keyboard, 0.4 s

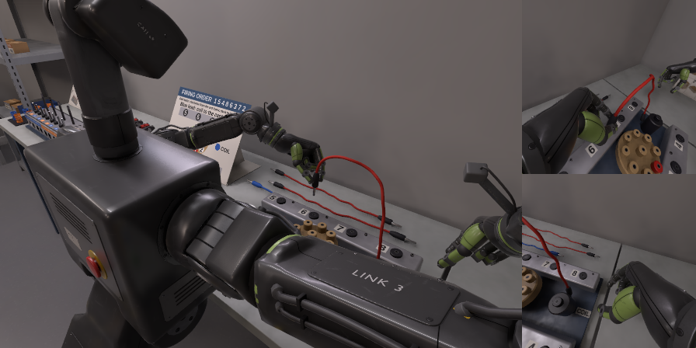R 338 425 418, -41 89 20, 67 15 72, 22, tips 15 21 124, 15 73 125, 6 44 74, -10 41 66, -21 39 60. L 129 406 673, 26 65 -71, -94 1 -34, 3, tips 15 -34 123, 16 -58 125, 7 -45 63, -10 -43 56, -22 -42 51. Base. Camera 602, -1 50 86, 100 2 0

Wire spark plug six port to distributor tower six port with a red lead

R> d14 r44 w8 i7 q5 j7 x1 L> a2 r42 s2 x3
